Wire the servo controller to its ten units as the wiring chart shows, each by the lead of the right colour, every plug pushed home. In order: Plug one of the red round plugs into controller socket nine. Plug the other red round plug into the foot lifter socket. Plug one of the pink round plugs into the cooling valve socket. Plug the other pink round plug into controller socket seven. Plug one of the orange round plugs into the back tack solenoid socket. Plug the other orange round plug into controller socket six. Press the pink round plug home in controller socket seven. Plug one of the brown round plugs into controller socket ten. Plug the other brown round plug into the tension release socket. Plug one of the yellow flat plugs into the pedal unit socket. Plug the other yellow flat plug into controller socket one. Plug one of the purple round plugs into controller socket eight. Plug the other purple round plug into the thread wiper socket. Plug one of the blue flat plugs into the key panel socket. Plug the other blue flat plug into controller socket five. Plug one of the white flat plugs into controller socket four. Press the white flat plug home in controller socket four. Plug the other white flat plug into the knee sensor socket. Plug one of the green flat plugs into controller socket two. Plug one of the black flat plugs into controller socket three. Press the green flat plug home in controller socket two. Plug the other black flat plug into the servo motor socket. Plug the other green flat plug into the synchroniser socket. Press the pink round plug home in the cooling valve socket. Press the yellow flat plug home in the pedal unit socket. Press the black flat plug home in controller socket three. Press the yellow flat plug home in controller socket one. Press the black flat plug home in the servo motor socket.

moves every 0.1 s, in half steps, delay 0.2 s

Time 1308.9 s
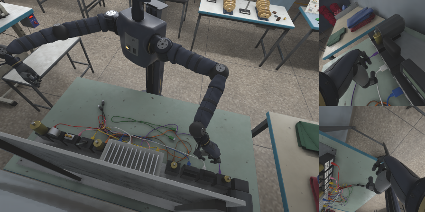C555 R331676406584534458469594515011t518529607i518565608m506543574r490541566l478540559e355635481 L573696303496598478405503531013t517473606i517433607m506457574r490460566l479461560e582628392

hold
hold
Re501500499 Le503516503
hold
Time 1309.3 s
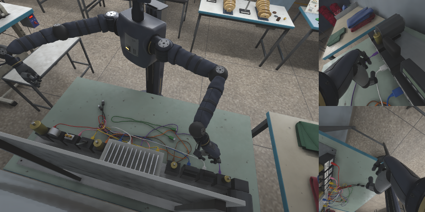C555 R331676406584534458470594515011t518529607i518565608m506543574r490541566l478540559e355635481 L573696303496598478405503531013t517473606i517433607m506457574r490460566l479461560e583631393

hold
hold
hold
Li500500501
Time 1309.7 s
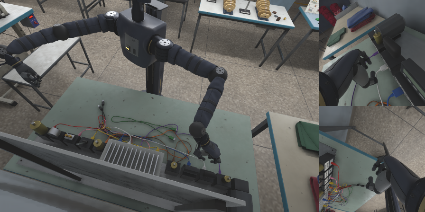C555 R331676406584534458470594515011t518529607i518565608m506543574r490541566l478540559e355635481 L572696303496598478405503531013t517473606i517433608m506457574r490460566l479461560e583633393

Lt501503504i499496506
Lt501513514i497485515
Lt502524517i498471515
Lt499528512i499468508
Lt499526503i501480501
Lt497515499i501492499
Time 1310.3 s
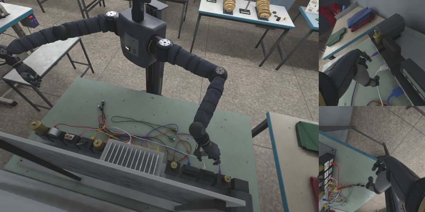C555 R331676406584534458470594515011t518529607i518565608m506543574r490541566l478540559e355635481 L572696303496598478405503531052t518497624i515403625m506457574r490460566l479461560e583633393

Lt498507498
hold
L499500501t499496501i499504501
L491498508500498500500t500487501i500512501
